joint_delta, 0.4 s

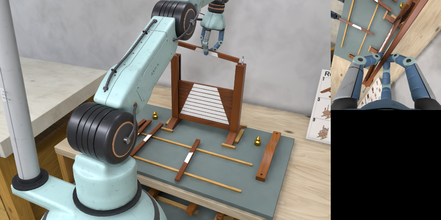R joints 4 51 30 7 98 -2, 640 -8 380, -9 13 -99, 100 -1 -9, 3, tips 0 -14 146, 6 5 143, -5 5 143. Torso joints 302. Base. Camera -460 -393 787, 77 40 -50, 45 -89 -3

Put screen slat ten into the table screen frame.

R501517494500494499524t500535473i486476483m514475483 B500500500
